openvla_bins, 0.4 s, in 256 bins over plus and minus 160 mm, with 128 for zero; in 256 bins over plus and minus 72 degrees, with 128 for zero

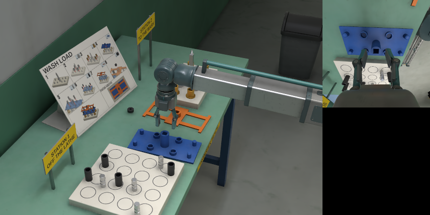R 17 59 1719, 0 80 59, 97 15 -20, 48. Base. Camera 1138, 0 -81 -59

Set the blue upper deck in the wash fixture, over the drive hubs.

128 133 128 128 128 128 128 128 128 128
